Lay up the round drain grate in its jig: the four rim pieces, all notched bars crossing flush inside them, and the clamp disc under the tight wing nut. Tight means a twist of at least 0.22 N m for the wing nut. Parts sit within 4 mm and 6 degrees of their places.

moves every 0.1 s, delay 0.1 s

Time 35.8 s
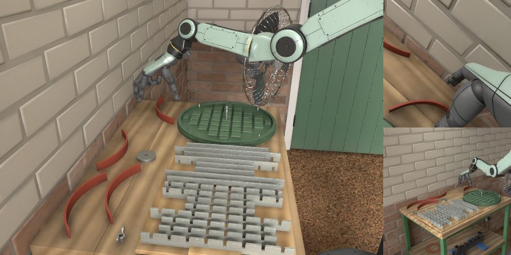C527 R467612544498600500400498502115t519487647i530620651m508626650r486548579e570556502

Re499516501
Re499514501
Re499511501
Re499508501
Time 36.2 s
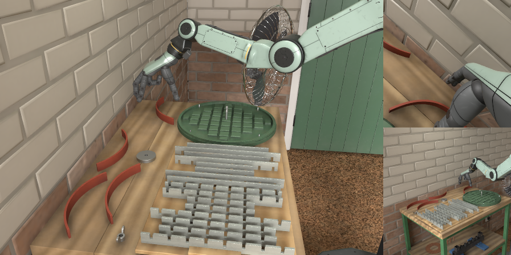C527 R467612544498600500400498502115t519487647i530620651m508626650r486548579e569563503

R500501500
hold
R500500500
hold
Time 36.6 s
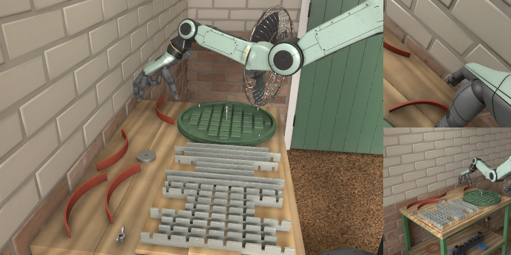C527 R467612544499600500400499502115t519487647i530620651m508626650r486548579e569565503

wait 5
R500500500500499500500t500501501i501504499m500499500
Rt500504501i501502499m500498500
R500500500500498500500t500505501m500499500
R500500500500497500500t500510503i500498501m500497501r500500499
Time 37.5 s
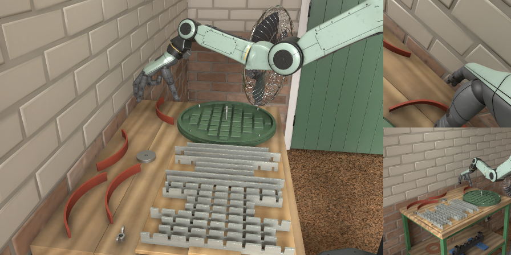C527 R467612544499600500400499501115t519487648i531622650m508625650r486548579e569565503

R499500500500496500500t500500501i500499500m500498500r500500501
R499500499500495500500t500501500i500495500m500495500r500500501
R499501499500495500500t500502499i500493500m500493500
R499502500500496500500t500507500i500491500m500491500
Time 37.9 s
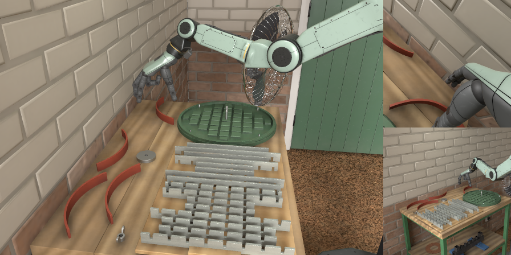C527 R466612544499600500400499495108t519493649i531619650m508621650r486548580e568563504

R499501501500496500500t500509500i500491500m500490500
R499502500500496500500t500510500i500491500m500489500
R500503500500496500500t500509500i500491500m500489500
R500503500500497500500t500509500i500497500m500495500
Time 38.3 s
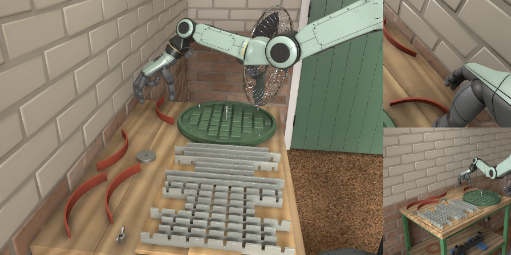C527 R466613545499600500401499489085t519504649i531607650m508608650r486548580e567560506

R500503501500497500500t500509500i500497500m500495500
R500504500499497500500t500508500i500495500m500494500
R499504500500497501500t500508500i500492500m500491500
R500505501500497501500t500508500i500490500m500494500
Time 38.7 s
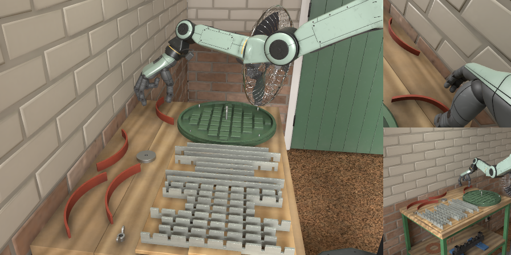C527 R466615544499600500401499484066t519515649i531601650m508600650r486548580e566558507

R500506500500497500500t500509500i500490500m500494500
R499506500t500508500i500495500m500494500
R499508499500499500500t500503500i500495500m500495500
R499510500500499500500t500504500i500493500m500495500
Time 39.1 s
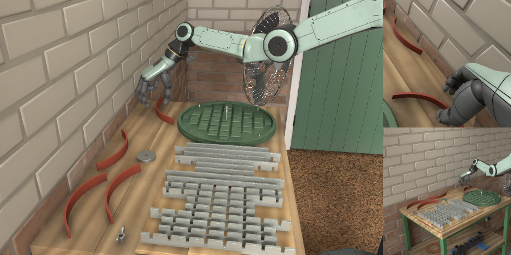C527 R465617545499600500402499480046t519525649i531589650m508591650r486548580e566556508

R499509500500499500500t500504500m500495500
R499507500t500505500i500495500m500495500
R500505500m500495500
R499503500t500506498i500496499m500497499r500500499
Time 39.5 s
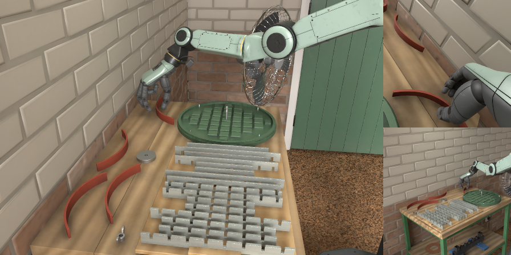C527 R465621545499600499402499478034t519530649i531582650m508584650r486548580e565554508

R499502500t500500499i500500499m500498500
R500500500500499500500t500499500
hold
hold
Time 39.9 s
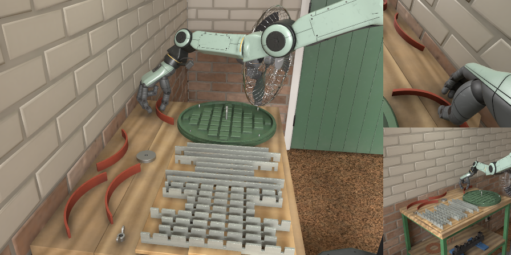C527 R465622545499600499402499478029t519532648i531580650m508581650r486548579e564553509

Rt500501500m500498500
Rt500505500i500497501m500495500
Rt500505500m500495500r500500501
Rt500505500i500495500m500495500
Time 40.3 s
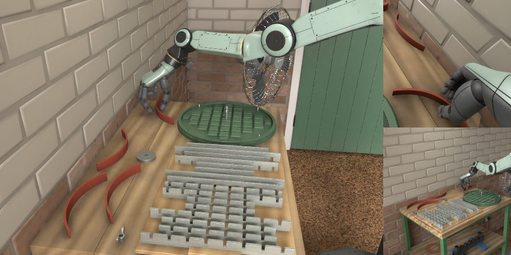C527 R465622545499600499403499478025t519535649i531580650m508577650r486548579e564553509

Rt500504500i500493500m500495500
R500500500t500504500i500494500m500495500
Rt500504500i500494500m500495500
Rt500505500i500493500m500495500
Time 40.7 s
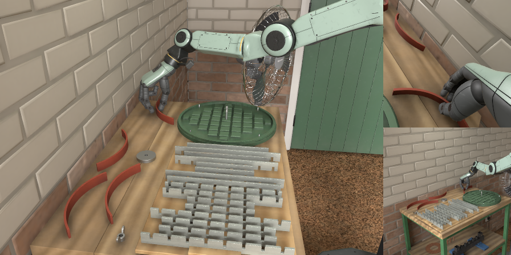C527 R465622545499600499403499478014t520539649i531573650m508572650r486548580e564553509

Rt500505500i500493500m500494500
Rt500505500i500493500m500494500
Rt500501499i500498499m500499499
Rt500505498i499497498m500499498r500500499
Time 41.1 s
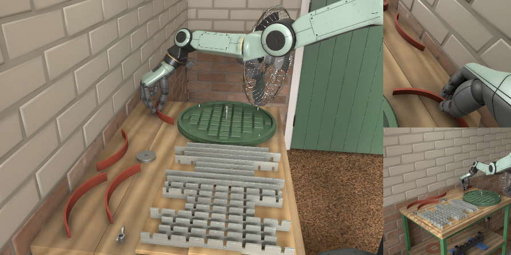C527 R465622545499600499403499478002t520544649i531565651m508565650r486548580e564553509

Rt501511496i498495497m500497497r500500496
Rt501515495i498493497m500494497
Rr500500496
Rr500500497
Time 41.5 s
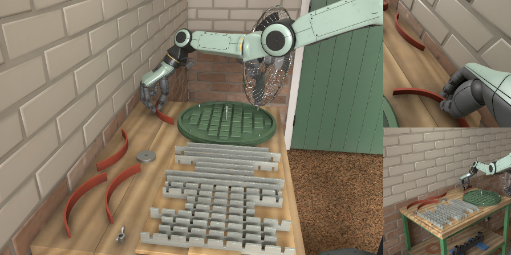C527 R465622545499600499403499478000t520546648i530564650m508564649r486548576e564553509

Rr500500497
Rr500501497
Rr500501497
hold
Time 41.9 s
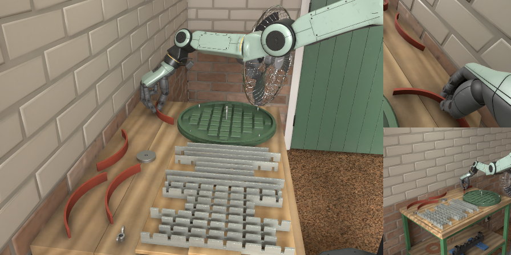C527 R465622545499600499403499478000t520546648i530564650m508564649r486549572e564553509

Rr500501497
hold
hold
Rr500501498
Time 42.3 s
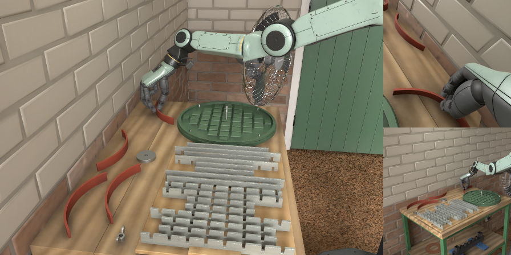C527 R465622545499600499403499478000t520546648i530564650m508564649r486550569e564553509

R500498500
hold
hold
hold
R500496500
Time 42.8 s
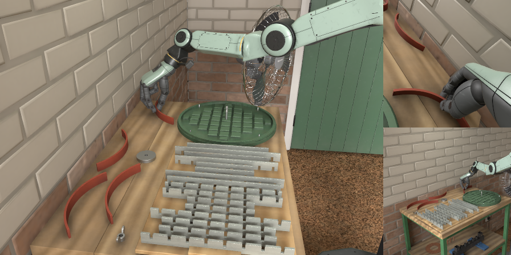C527 R465622545499600499403499478000t520546648i530564650m508564649r486551567e564553509

R500492499
R501488499
R502485498500501500500
R506482495500503500500
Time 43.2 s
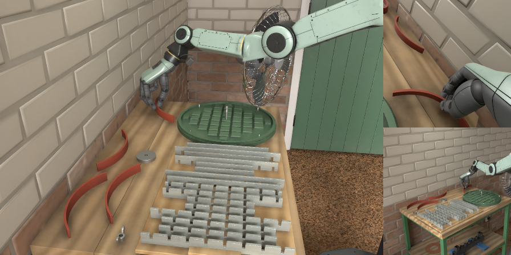C527 R465618545499600499402498478000t520546648i530564650m508564649r486551567e565554508

R510483492500504500500
R515488490500506500500
R518492488500508499500
R520497487499508499500
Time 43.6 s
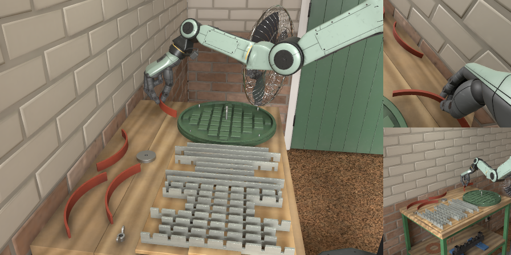C527 R470612541498600500401498486000t520546648i530564650m508564649r486551567e570565504

R520498488499508500500
R519500488500508499500
R517500487500508499500
R518500485500509499500
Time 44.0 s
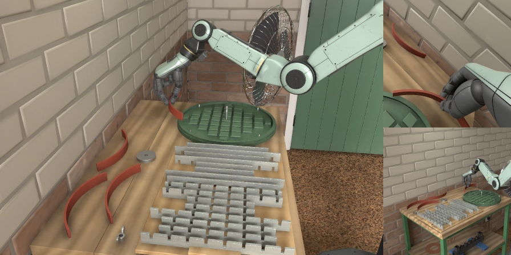C527 R479612536498600500400498498000t520546648i530564650m508564649r486551567e578578497

R519501484500509499500
R517501486500508499500t502513496i499494498m499494497r500501500
R514501489500507499500
R511502491499505500500
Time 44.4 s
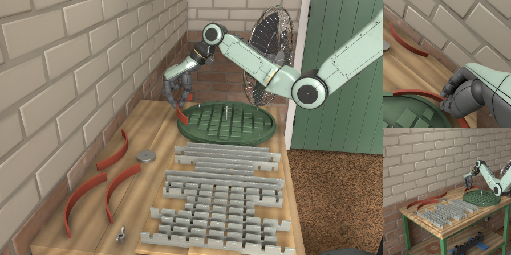C527 R486612529498600501401498512000t520546648i530564650m508564649r486552567e585586491

R509503493499504500500
R506503495500503499500
R503503497500502499500
R501502499
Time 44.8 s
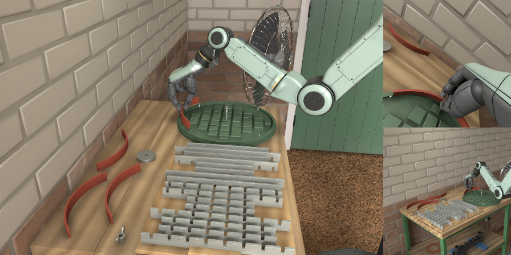C527 R490614526498600500402498517000t520546648i531564650m508564648r486552567e589590487

hold
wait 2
R500499500
R500499500499500499500
R500500501499500498500
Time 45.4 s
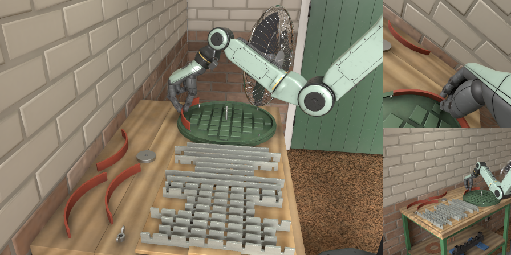C527 R490614526498600500402498518000t520546648i531564650m508564648r486552567e589590487

R500501501499500497500
R499502501499500496500
R499501501499500496500
R499501500499500497500
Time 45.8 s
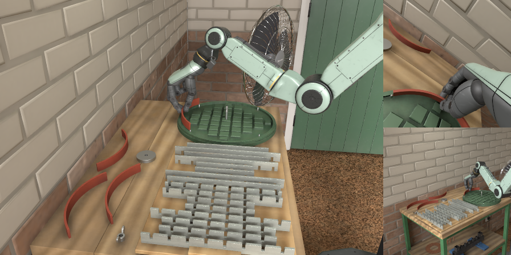C527 R490615527502600498402502518000t520546648i531564650m508564648r486552567e587589488

R499501500499500498500
hold
R500499501
hold
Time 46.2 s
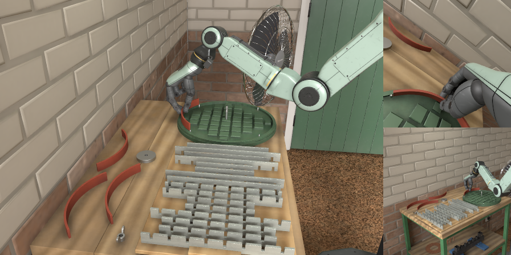C527 R489616527506600497402506518000t520546648i531564650m508564648r486552567e586587489

hold
R500499500500500499500
hold
hold
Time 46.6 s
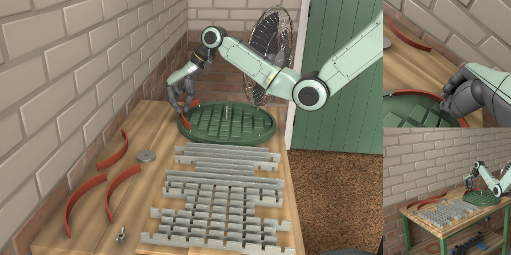C527 R489616527507600497402507518000t520546648i531564650m508564648r486552567e585587489

hold
hold
R501499499
R501500499
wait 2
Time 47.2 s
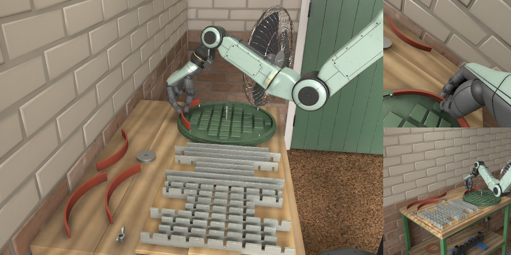C527 R490616527507600497402507518000t520546648i531564650m508564648r486552567e585587489

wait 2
R500500500
R499501500
R499502499
R500502499
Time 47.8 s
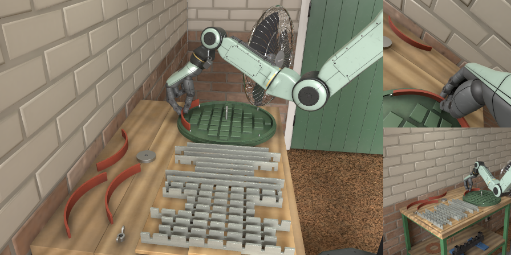C527 R489617527507600497402507518000t520546648i531565650m508564648r486552567e585587489

R500502499
R500501500
R500502500
R500502500
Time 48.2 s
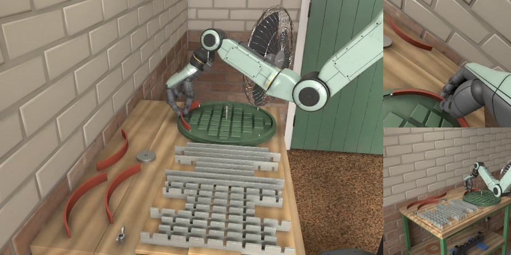C527 R489618527507600497402507518000t520546648i531565650m508564648r486552567e586587489

R500501500
R501501500
R501502500i499495499m499493497
hold
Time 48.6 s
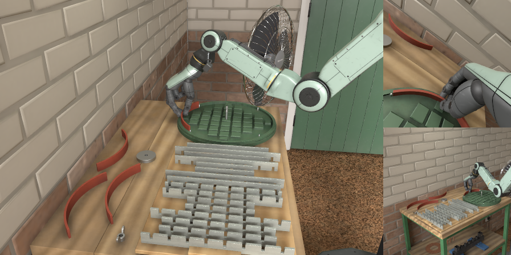C527 R489619527507600497402507518000t520546648i531564650m508564648r486552567e586588488

R500499500
hold
hold
hold
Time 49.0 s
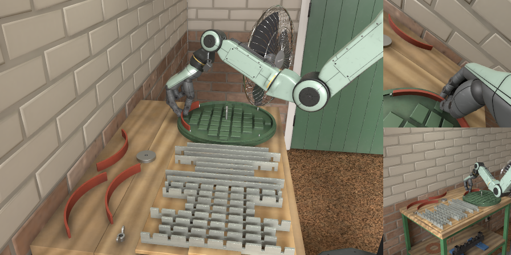C527 R489619527507600497402507518000t520545648i530564650m507564649r486552567e586588488

hold
hold
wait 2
R499500500
hold
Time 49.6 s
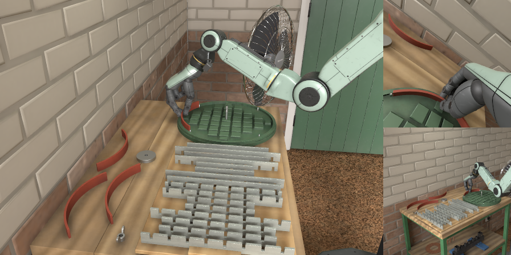C527 R489619527507600497402507518000t520545648i530564650m507564649r486552567e586587489

hold
hold
R500501500t500507498i500498499m500497498
Rt500501500i500501500m500499500
Rt500499500m500501500
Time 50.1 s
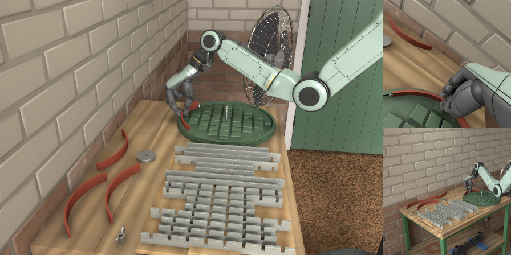C527 R489619527507600497402507518000t520545649i531564650m508564649r486552567e586587489

hold
Rt500500499i500502500m500501499
Rt500500499m500502500
Rt500496499i500507500m500505500r500500501
R500500500t500493500i500513500m500507501r500498505
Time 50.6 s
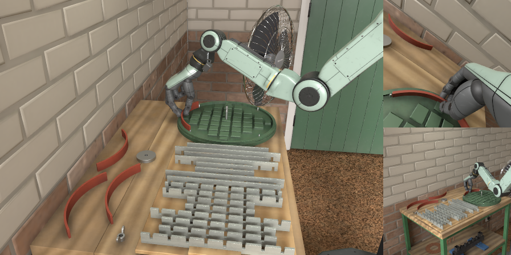C527 R489619527507600497402507518004t519543648i530565650m508565648r486552567e586587489

Ri500513500m500506501r500499506
Rt500498501i500505500m500504501r500499506
Rt500501500i500499500r500499506
Rt500502500i500497500r500498505
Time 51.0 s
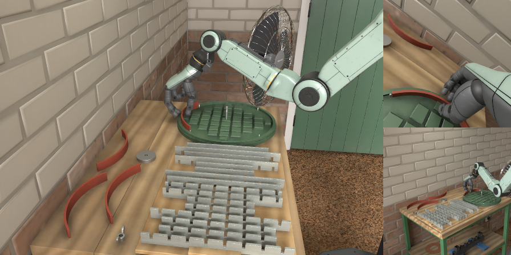C527 R489619527507600497402507518020t519537649i530577650m508573650r486550574e586587489

Rr500498504
Rr500499502
hold
R500499500
R500496500
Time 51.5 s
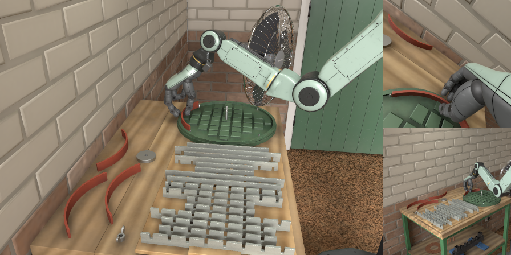C527 R489619527507600497402507518017t519538648i530575650m508574650r486548579e586587489

R500492500t500499500i501501500m501502500
R501488500
R500486500500500501500t500498500i500502500m500502500
R500485500501500502500
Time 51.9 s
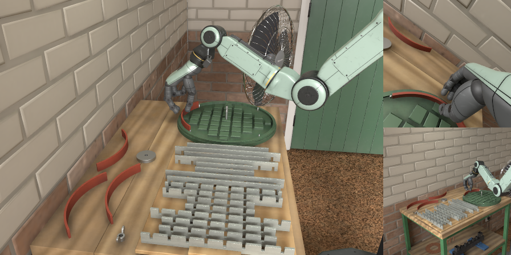C527 R489615527506600497402507518019t519537648i531575650m508575650r486548579e585587489

R500487500501499503500t500498500m500502500
R500489499501499505500i500501500
R501492499501500504500
R501494500501501503500
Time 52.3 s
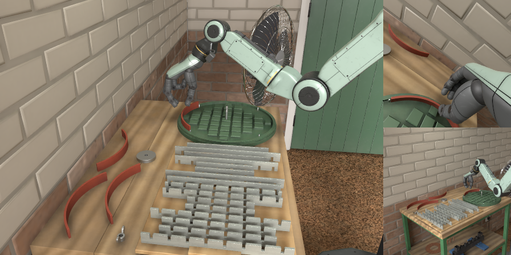C527 R489610527502600498401502517023t519536648i531577650m508577650r486548579e586587489

R500496500501500502500
hold
hold
hold
hold
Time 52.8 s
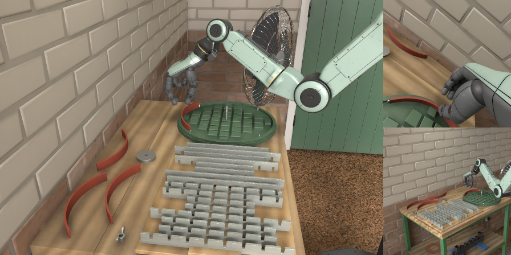C527 R489608527499600500401499517023t519535648i531577650m508577650r486548579e587588488

R497500496
R493500491
R487500485
R482500478
R479499472
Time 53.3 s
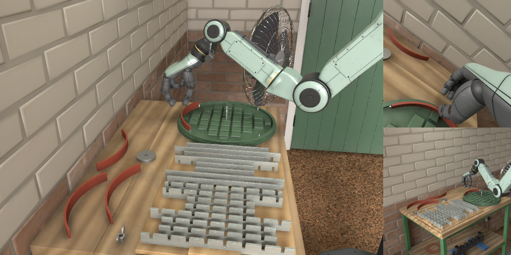C527 R486608523499600500401499517023t519535648i531577650m508577650r486548579e585588487

R476499468
R475499466500499501500
R474499467
R474500467
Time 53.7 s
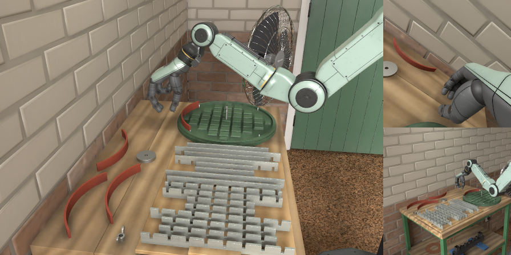C527 R475608510499600500401499517023t519535648i531577650m508577650r486548579e579585481

R473501466
R472502466
R473503467
R474502467
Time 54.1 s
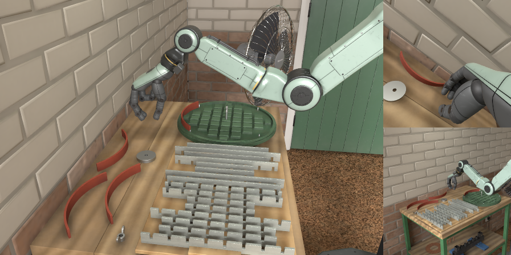C527 R463608495499600500401499516023t519535648i531577650m508577650r486548579e572581475

R474503467
R477509471
R481514476
R487515482
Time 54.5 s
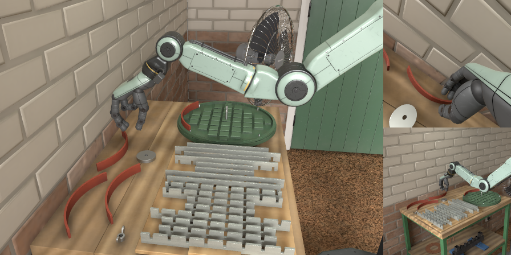C527 R453610483499600500401499516023t519535648i531577650m508577650r486548579e565575469

R491513487
R494510492
R496506495
R498502497
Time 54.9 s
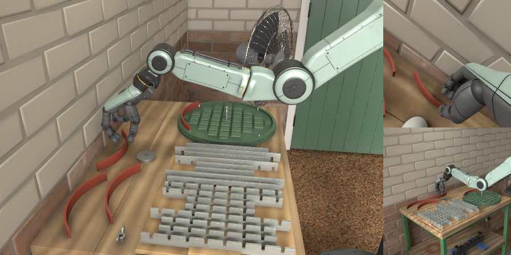C527 R447617475499600500401499516023t519535648i531577650m508577650r486548579e562572466

hold
hold
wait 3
R500500501
hold
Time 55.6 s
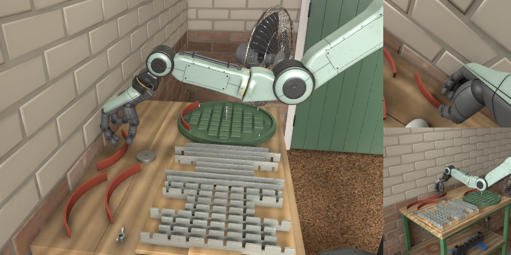C527 R447617474498600500401498516023t519535648i531577650m508577650r486548579e562572466

R500500500
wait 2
R500501500
R500503500
R501505500
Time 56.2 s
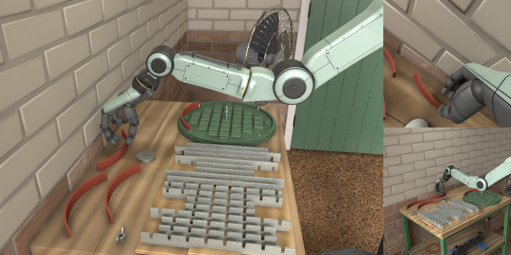C527 R447617474498600500401498516023t519535648i531577650m508577650r486548579e562572466

R502506500
R502506500
R502506500
R502506500501500499500
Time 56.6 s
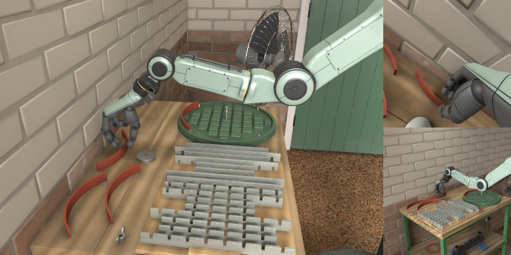C527 R447620474498600500401498516023t519535648i531577650m508577650r486548579e563573466

R501505500
R501503499
R501502499
R501501500
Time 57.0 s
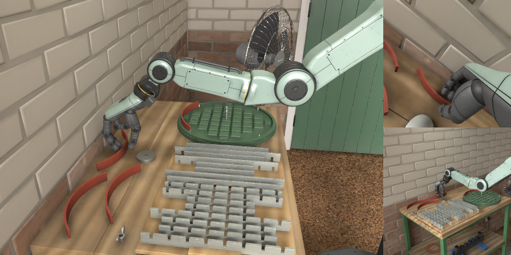C527 R448622474499600501401499516023t519535648i531577650m508577650r486548579e563573466

hold
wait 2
Rt500503500i500498500m500497500
Rt500505500i500496500m500495500
Rm500495500
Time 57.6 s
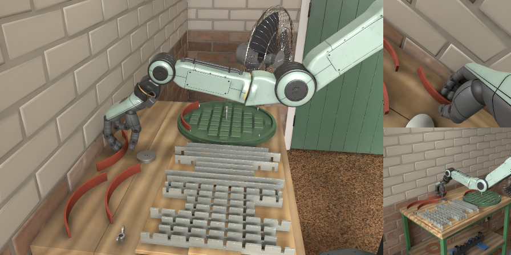C527 R448622474499600501401499516020t519537649i531576650m508576650r486548579e563574465

Rt500504500i500496500m500495500
Rt500504500i500496500m500495500
Rt500504500i500496500m500495500
Rt500504500i500496500m500495500
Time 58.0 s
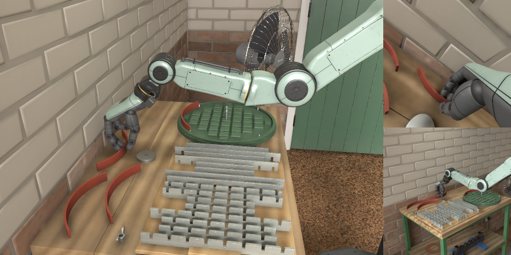C527 R448622474499600501401499516010t519542649i531572650m508570650r486548579e563574465

Rt500504500i500496500m500495500
Rt500504500i500496500m500500499
Rt500499500i500495500
Ri500497500
